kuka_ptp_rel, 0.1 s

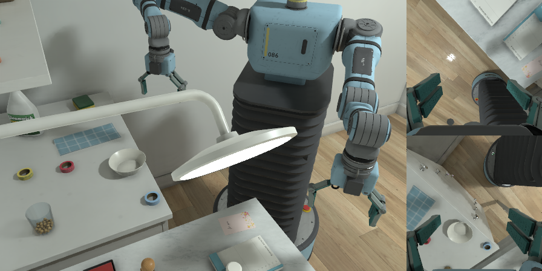R joints -1 108 131 102 -77 39, 270 -362 944, 1 0 -100, -2 100 0, 120. L joints 70 0 46 0 -115 0, 552 212 902, 0 0 -100, 0 -100 0, 120. Torso joints 263. Camera 1160 95 1507, -76 -27 -59, -33 94 0

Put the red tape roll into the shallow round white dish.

R: PTP_REL {A1 -0.01, A2 0.26, A3 -1.58, A4 -1.28, A5 1.52, A6 -4.26}
L: PTP_REL {A1 0.03, A2 0.04, A3 -0.11, A4 0.04, A5 0.07, A6 -0.02}
